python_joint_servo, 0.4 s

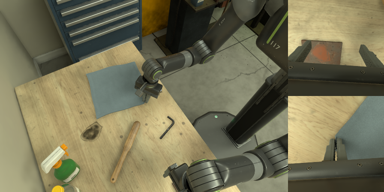R joints 16 10 92 12 -99 -29, 518 -268 15, 14 3 -99, 56 -83 6, 4. L joints 46 0 77 6 -111 13, 641 142 172, 16 -5 -99, 0 -100 5, 110. Torso joints 877. Camera 773 162 892, -25 -44 -86, -87 49 0
right.servo_j([0.285, 0.180, 1.610, 0.209, -1.735, -0.512])
right.gripper.move(0.004)
left.servo_j([0.800, 0.006, 1.348, 0.099, -1.943, 0.225])
left.gripper.move(0.110)
torso.move(0.877)

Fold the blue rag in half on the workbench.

right.servo_j([0.368, 0.293, 1.530, 0.367, -1.780, -0.411])
right.gripper.move(0.000)
left.servo_j([0.799, 0.006, 1.351, 0.099, -1.945, 0.225])
